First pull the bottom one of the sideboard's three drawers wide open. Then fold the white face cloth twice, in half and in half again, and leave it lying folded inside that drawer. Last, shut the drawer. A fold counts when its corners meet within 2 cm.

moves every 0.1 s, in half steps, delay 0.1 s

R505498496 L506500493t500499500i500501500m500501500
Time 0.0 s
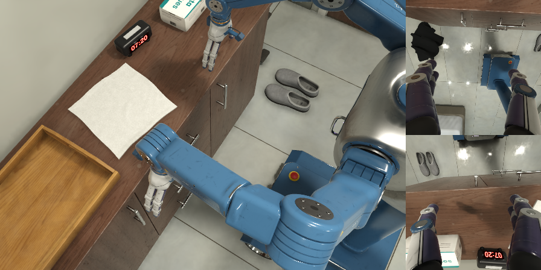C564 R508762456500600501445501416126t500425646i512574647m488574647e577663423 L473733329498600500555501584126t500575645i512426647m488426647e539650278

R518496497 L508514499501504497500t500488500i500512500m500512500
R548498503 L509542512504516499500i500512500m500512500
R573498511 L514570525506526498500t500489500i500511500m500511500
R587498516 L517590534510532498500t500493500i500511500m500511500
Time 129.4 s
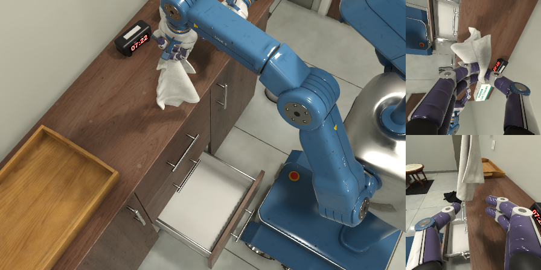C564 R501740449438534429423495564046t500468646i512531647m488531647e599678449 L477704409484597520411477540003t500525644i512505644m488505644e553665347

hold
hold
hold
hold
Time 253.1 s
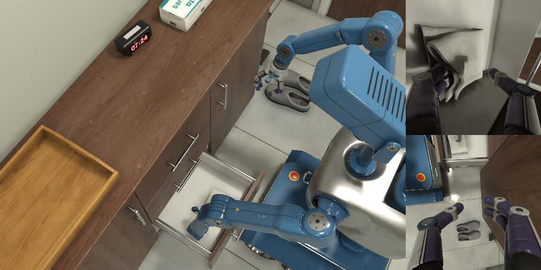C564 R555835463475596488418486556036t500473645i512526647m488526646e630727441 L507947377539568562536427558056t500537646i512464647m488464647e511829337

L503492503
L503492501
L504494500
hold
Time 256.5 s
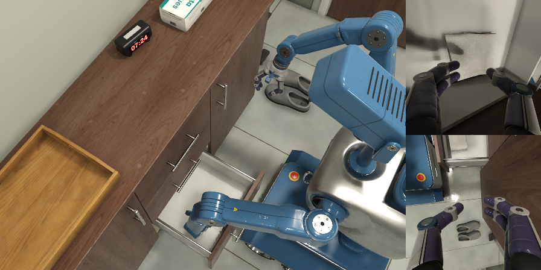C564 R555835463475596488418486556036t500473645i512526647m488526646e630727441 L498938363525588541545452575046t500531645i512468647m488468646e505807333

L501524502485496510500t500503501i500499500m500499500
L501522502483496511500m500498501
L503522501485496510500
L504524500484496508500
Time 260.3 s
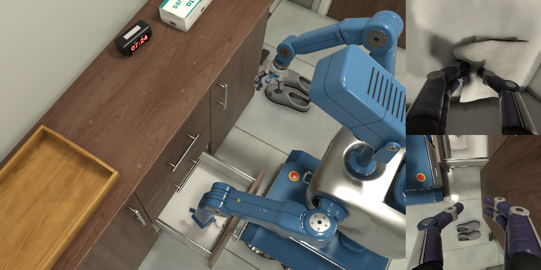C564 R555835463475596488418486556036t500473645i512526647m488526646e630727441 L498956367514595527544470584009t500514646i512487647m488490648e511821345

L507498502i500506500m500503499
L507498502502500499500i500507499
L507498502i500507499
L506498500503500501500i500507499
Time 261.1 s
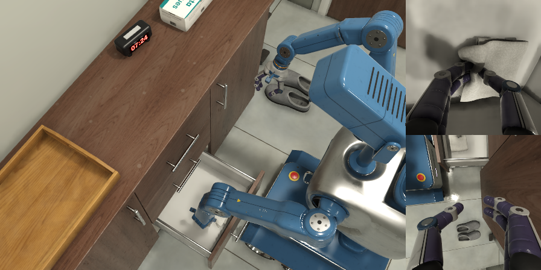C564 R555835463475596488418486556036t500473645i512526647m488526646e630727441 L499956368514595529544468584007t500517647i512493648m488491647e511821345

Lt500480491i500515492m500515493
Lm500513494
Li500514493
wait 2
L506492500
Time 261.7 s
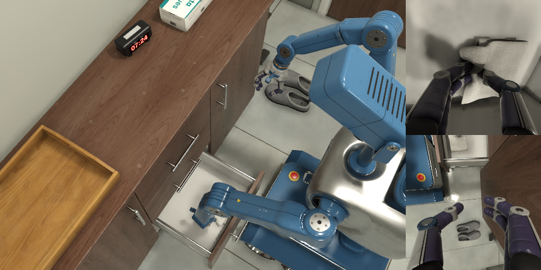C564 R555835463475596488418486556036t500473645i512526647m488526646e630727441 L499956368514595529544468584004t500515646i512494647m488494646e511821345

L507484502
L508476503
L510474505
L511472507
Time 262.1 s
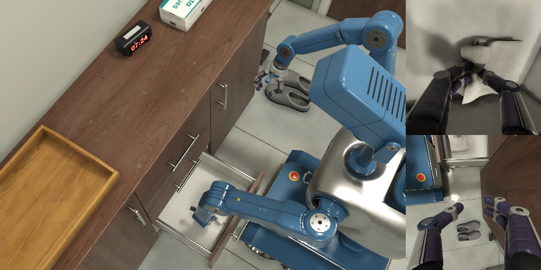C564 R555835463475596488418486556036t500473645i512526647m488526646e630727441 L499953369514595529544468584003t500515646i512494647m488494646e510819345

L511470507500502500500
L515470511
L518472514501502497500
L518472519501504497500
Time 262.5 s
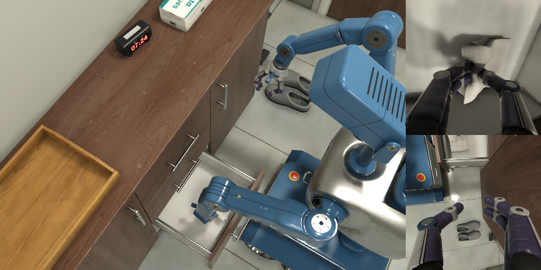C564 R555835463475596488418486556036t500473645i512526647m488526646e630727441 L501948371515595529545468584003t500515646i512494647m488494646e510813347

L518472519
L517474517500502500500
L516478513500502500500
L513488506
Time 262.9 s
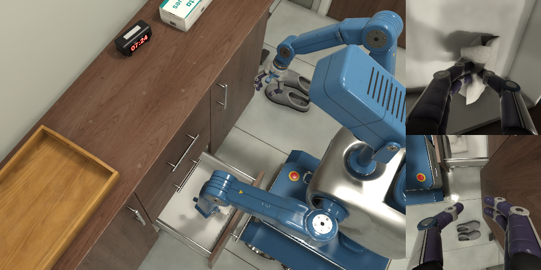C564 R555835463475596488418486556036t500473645i512526647m488526646e630727441 L504942375516595528546468583003t500514646i512494647m488494646e510807350

hold
hold
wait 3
L504498499
hold
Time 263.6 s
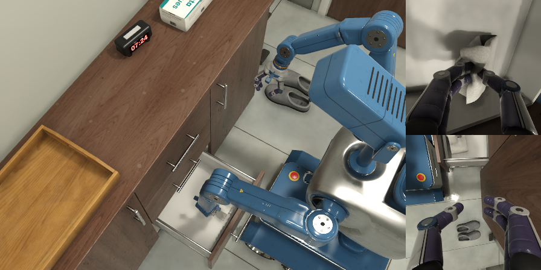C564 R555835463475596488418486556036t500473645i512526647m488526646e630727441 L504942376517595528546468582003t500514646i512494647m488494646e511806351

hold
hold
hold
L503504492
L499512485499498503500
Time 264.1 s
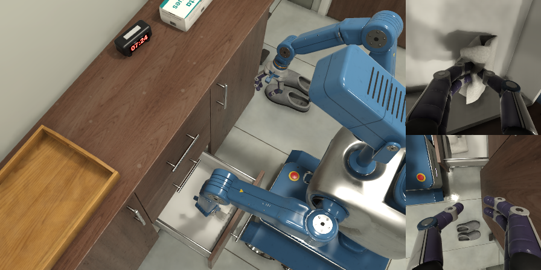C564 R555835463475596488418486556036t500473645i512526647m488526646e630727441 L504942376517595528546468582003t500514646i512494647m488494646e511806351

L495518481
L494522479499496503500
L495522481499496503500
L495520482498498501500
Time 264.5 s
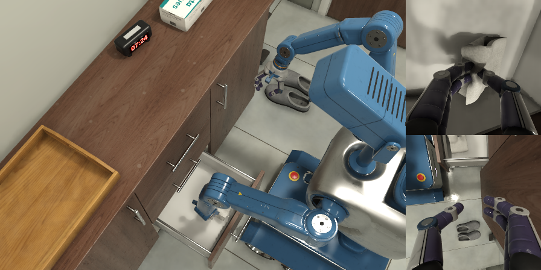C564 R555835463475596488418486556036t500473645i512526647m488526646e630727441 L502947372515595527545469584003t500514646i512494647m488494646e510810349

L496518484498498501500
L498518484
L497516486
L500514489
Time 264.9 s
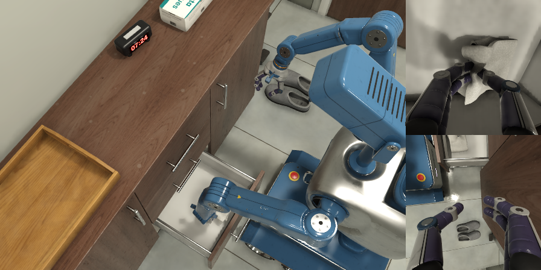C564 R555835463475596488418486556036t500473645i512526647m488526646e630727441 L500951369514595526544470585003t500514646i512494647m488494646e510815347

L502506495
hold
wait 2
L505496496t500484493i500511494m500510495
Lt500495497i500499498m500498499
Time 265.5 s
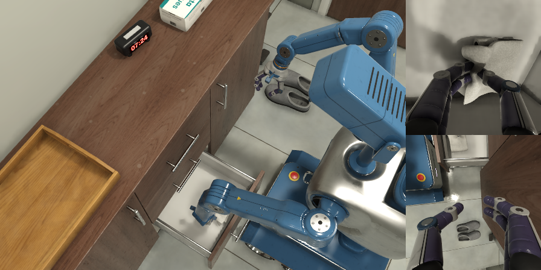C564 R555835463475596488418486556036t500473645i512526647m488526646e630727441 L499953368514595526544470585003t500514646i512494647m488494646e510817346

L502498495t500510499i500484499m500483500
L502496493499500503500t500516500i500481499m500479500
L503496492497500503500t500517500i500479499m500479500
L503494492t500509500i500487500m500489500
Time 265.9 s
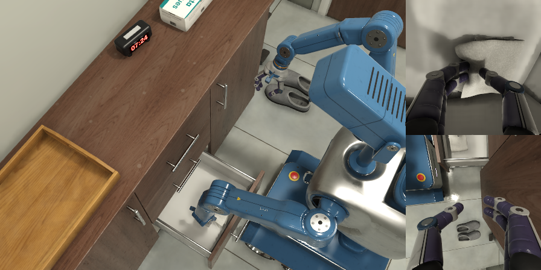C564 R555835463475596488418486556036t500473645i512526647m488526646e630727441 L499953367514596526544471585023t500522645i512482646m488481646e510817346

L503496492498500501500t500503500i500494500m500496500
L503496492496500501500i500499500
L503494492t500499500
L502494495499500503500
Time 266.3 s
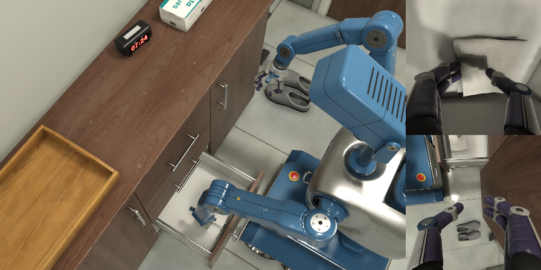C564 R555835463475596488418486556036t500473645i512526647m488526646e630727441 L498953366513596523545474586043t500531645i512470646m488470646e510817346

L502496493497500503500
L503494492
L503494492498500501500
L503494492498500501500
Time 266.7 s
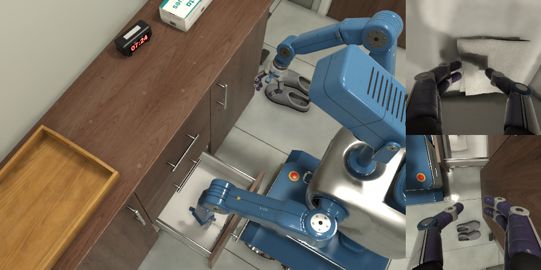C564 R555835463475596488418486556036t500473645i512526647m488526646e630727441 L498952365511597521545476586043t500530645i512470646m488471646e510816346

L504494494497500503500
L505494496
L505488496
L505482492500500500500
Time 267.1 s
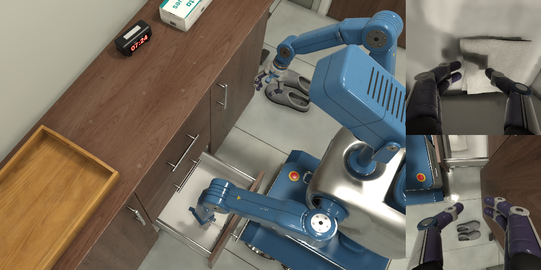C564 R555835463475596488418486556036t500473645i512526647m488526646e630727441 L497952364510598519545478587043t500530645i512470646m488471646e510815346

L503480490
L503484492
L506490493
hold
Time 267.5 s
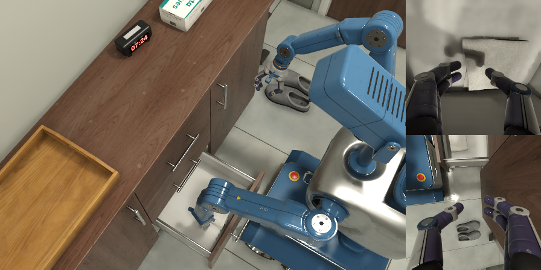C564 R555835463475596488418486556036t500473645i512526647m488526646e630727441 L496949363510598519545479587043t500530645i512470646m488471646e509812345

hold
hold
L499508503t500499500
L492518507t500494499i500504500m500505499
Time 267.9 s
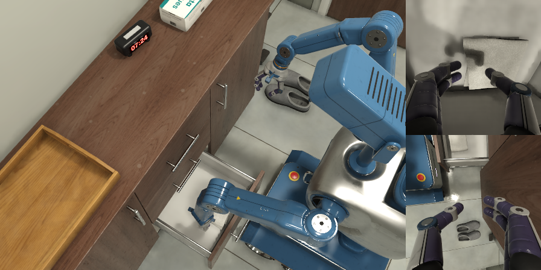C564 R555835463475596488418486556036t500473645i512526647m488526646e630727441 L496949363510598519545478587042t500530645i512470646m488471646e509812345

L490522508502498499500t500499500i500500501m500501500
L488522509t500493498i500505499m500506499
L490522508503498501500t500500501i500502501m500502501
L488522509t500495499i500504499m500503499
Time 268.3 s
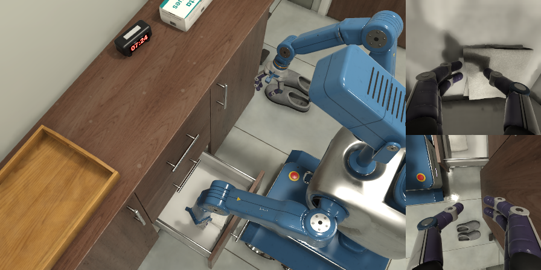C564 R555835463475596488418486556036t500473645i512526647m488526646e630727441 L493955365511597520544478587033t500525644i512474646m488475646e510819345

L488520509501498502500t500502501i500499501m500499501
L488520509500496500500i500500501
L488524509t500503501
L488532509t500502501i500495502
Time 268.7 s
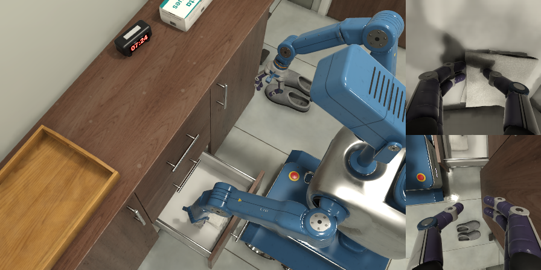C564 R556834463474596488418485556036t500473645i512526647m488526646e630727441 L489958367510598519542478588029t500526645i512481644m488480644e512825346

L495540508504500500500i500492503m500493503
L500546506i500488505m500489505
L505546502i500487506
R496504500 L506504498i500482507m500483507
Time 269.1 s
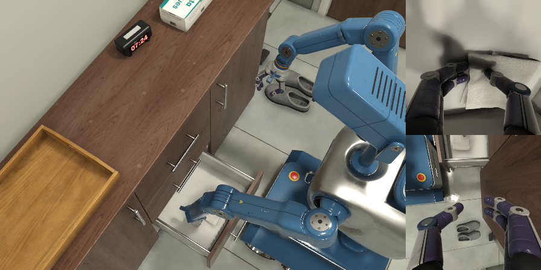C564 R556834463474596488418485556036t500473645i512526647m488526646e629727442 L486958369510597521543477587027t500529645i512484642m488484642e513828345

L506504498i500479508m500480508
Li500479506m500480506
Lt500500501i500478505m500479505
R500498500 Lt500500501i500478505m500479505
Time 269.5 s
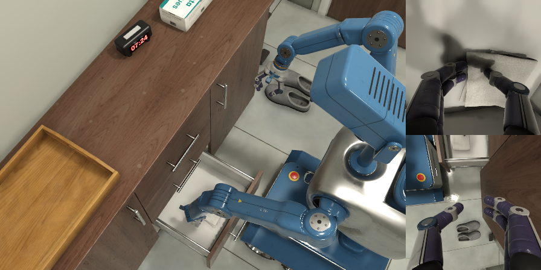C564 R556835463475596488418485556036t500473645i512526647m488526646e629727441 L486957369510597521542477587030t500527646i512480645m488480645e512825345

L504514494i500477504m500478504
L504512494i500475504m500476504
L504510494i500474504m500475504
L506510493t500501500i500474504m500475504
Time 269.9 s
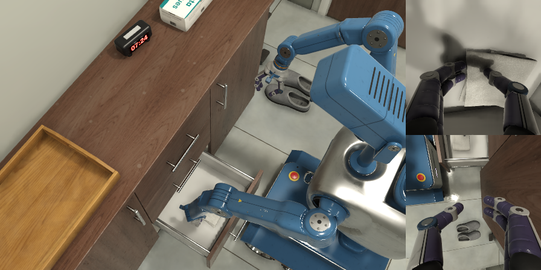C564 R555835463475596488418486556036t500473645i512526647m488526646e629727441 L486957369510597521542477588032t500527646i512478646m488477646e512825345

L507510495i500476503
L508510493t500501499i500477502m500477503
L508510493i500478502
L508508493
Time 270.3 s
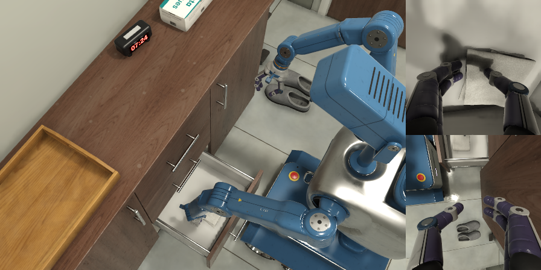C564 R555835463475596488418486556036t500473645i512526647m488526646e630727441 L486956369510597521543477588039t500528646i512471647m488472648e512824346

hold
L507508495i500485501m500483501
L507510495i500487501m500485501
L508516493i500489501m500487500
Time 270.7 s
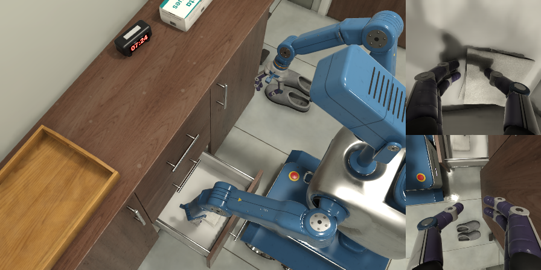C564 R555835463475596488418486556036t500473645i512526647m488526646e630727441 L487956370510597520543478588044t500528645i512466648m488468648e512823346

L508520493i500491501m500488500
L506498498i500492501m500489501
L506496498i500493502m500490501
R502500499 Li500497501m500495501
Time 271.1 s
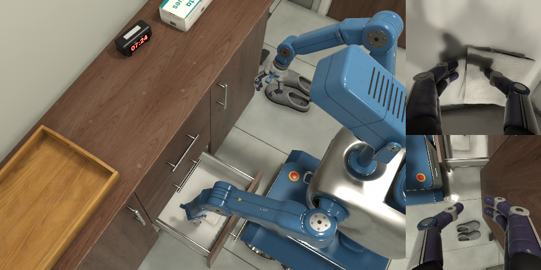C564 R555835463475596488418486556036t500473645i512526647m488526646e629727441 L487955370510597520543478588048t500528645i512463648m488463648e512822346

Li500501500m500499500
Li500503500m500502500
Li500505500m500504500
Li500506500m500506500
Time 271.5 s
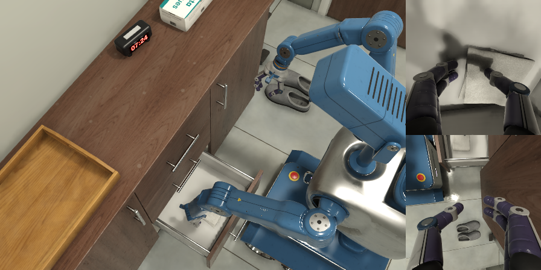C564 R555835463475596488418486556036t500473645i512526647m488526646e629727441 L486955369510597520542477588047t500528645i512464648m488463648e512823346

Li500507499m500507499
L506498498t500499500i500506499m500507499
L506486498i500505499m500506499
L503472497
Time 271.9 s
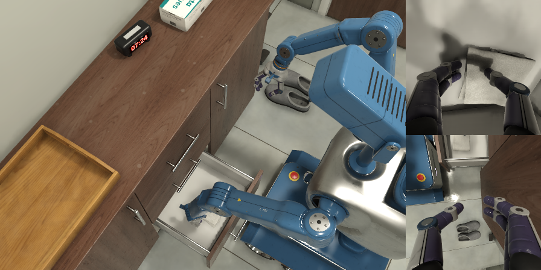C564 R555835463475596488418486556036t500473645i512526647m488526646e630727441 L487956369510597521542477588039t500528645i512472647m488471647e512823346

L503466497i500501499
L504466499
L504476499
hold
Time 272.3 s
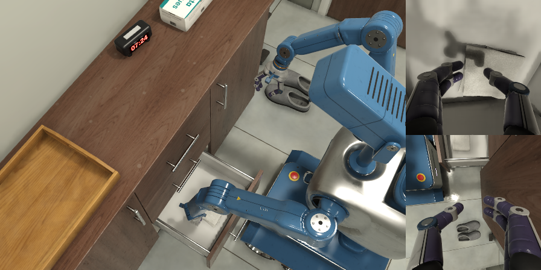C564 R555835463475596488418486556036t500473645i512526647m488526646e629727441 L487949369510597521542477588036t500527645i512474646m488473647e510816346

hold
L509502496502504499500
L512506493502508499500i500501500m500501500
L514508492500510500500
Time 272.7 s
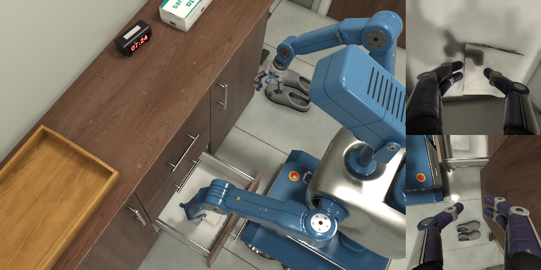C564 R555835463475596488418486556036t500473645i512526647m488526646e629727441 L487949369511597521544476587036t500527645i512474646m488473647e510816346

L514508492500510500500
L514510492502510499500
L514510492502508499500
L511514494500506500500
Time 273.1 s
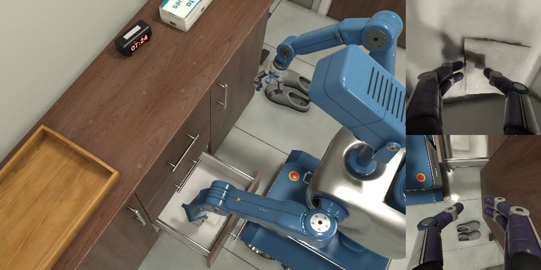C564 R555835463475596488418486556036t500473645i512526647m488526646e630727441 L490952367513597521550476583036t500527645i512474646m488474647e510818345

L507516497
hold
L506500498
hold
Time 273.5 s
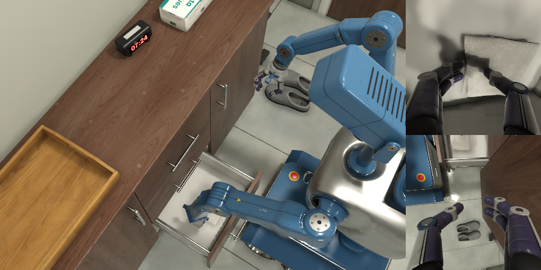C564 R555835463475596488418486556036t500473645i512526647m488526646e630727441 L491955367513597520552476582036t500527645i512474646m488474647e511821345

hold
hold
L504500499
L504506499
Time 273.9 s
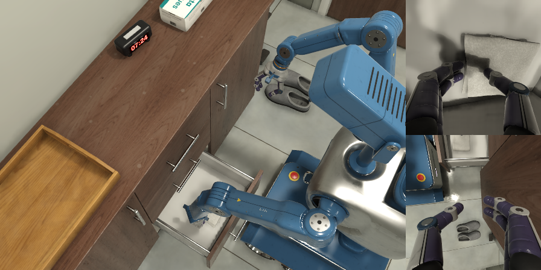C564 R555835463475596488418486556036t500473645i512526647m488526646e629727441 L491955367513597520552476582036t500527645i512474646m488474647e511821345

L504508499
L504508499
L504496499t500499500
R502500499 Li500499501
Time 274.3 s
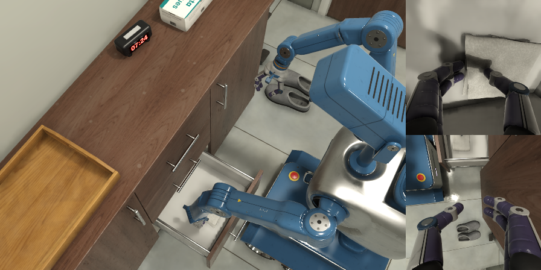C564 R555835463475596488418486556036t500473645i512526647m488526646e629727441 L491956367513597520552476582035t500527645i512475646m488475646e511823345

hold
hold
hold
hold
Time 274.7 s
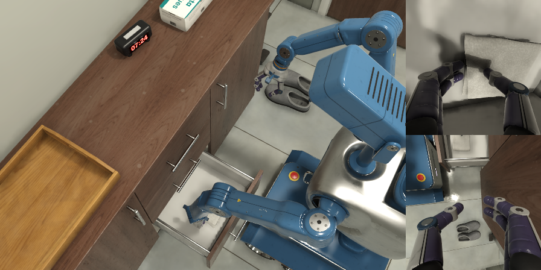C564 R555835463475596488418486556036t500473645i512526647m488526646e629727441 L491956367513597520552476582035t500527645i512475647m488474647e511823345

L504498499501500502500t500495500i500505500m500505500
L504500500498500505500
L505502502494502507500t500495500i500505500m500505500
L505500502t500495500i500505500m500505500
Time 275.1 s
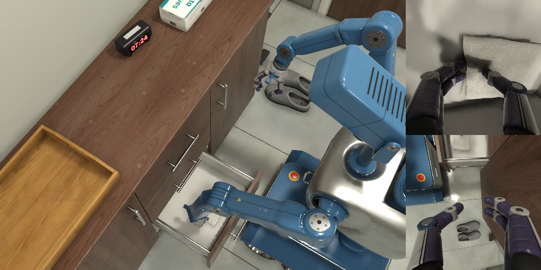C564 R555835463475596488418486556036t500473645i512526647m488526646e629727441 L491957367511598518552478582028t500524646i512478647m488478647e512823346

L506498500500500500500t500495500i500505500m500505500
L506498500504500499500t500495500i500505500m500505500
L507498502506500498500t500494500i500505500m500505500
L507500502506500498500t500494500i500505500m500505500
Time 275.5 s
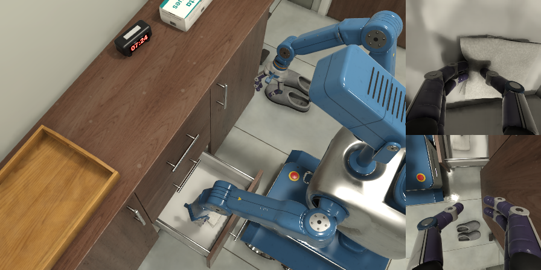C564 R555835463475596488418486556036t500473645i512526647m488526646e629727441 L491957368511598519553478582019t500520646i512484647m488484647e512822347

L506500500504500499500t500494500i500505500m500505500
L506498500504500499500t500494500i500506500m500505500
L507498502505500496500t500498499i500506500m500505500
L507500502505500496500i500506500m500505500
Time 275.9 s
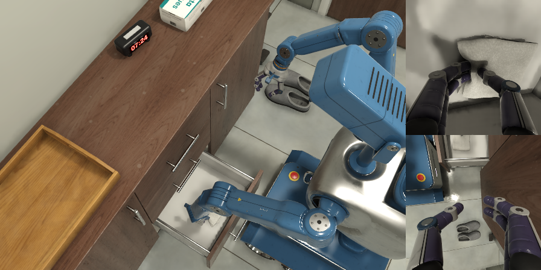C564 R555835463475596488418486556036t500473645i512526647m488526646e629727441 L492956369513597522553475581009t500515647i512489647m488489647e512823346

L507500502506500498500i500506499m500506499
L507498502506500498500i500506500m500506500
L504498500506500498500i500506500m500506500
Li500506500m500506500
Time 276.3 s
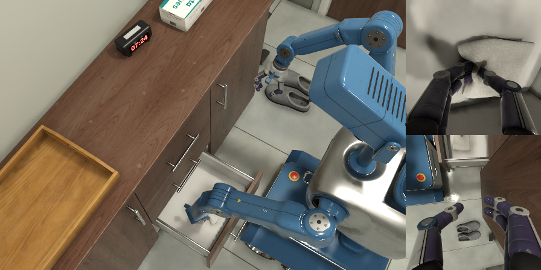C564 R555835463475596488418486556036t500473645i512526647m488526646e629727441 L492957370515596525552470580005t500516646i512494647m488494647e512824345

Lt500496499i500504498m500504498
Lt500489496i500508496m500508496
L506500500t500482493i500513493m500512494
Lt500482492i500513493m500512494
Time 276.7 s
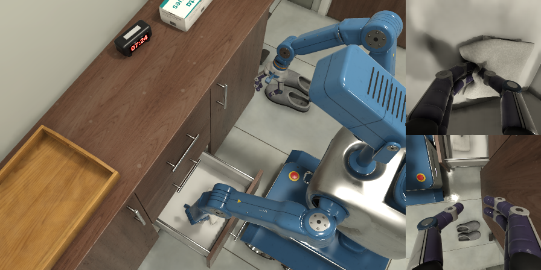C564 R555835463475596488418486556036t500473645i512526647m488526646e629727441 L492957370516595526552470580001t500515646i512497647m488497646e512824345

hold
hold
hold
L506490500
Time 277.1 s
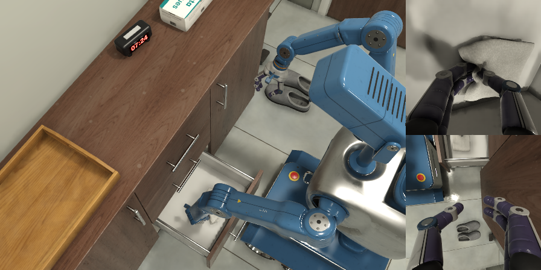C564 R555835463475596488418486556036t500473645i512526647m488526646e629727441 L492957370516595526552470580000t500514645i512498647m488498646e512824345

L507484502
L508480503
L507480506500500500500
L508480505
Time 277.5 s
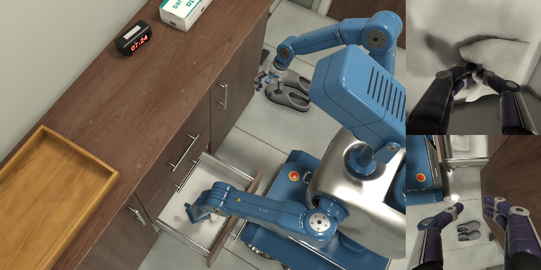C564 R555835463475596488418486556036t500473645i512526647m488526646e629727441 L493954371516595526552470580000t500514645i512498647m488498646e511822345

L508478505
L508478503
L506480504
L507488502
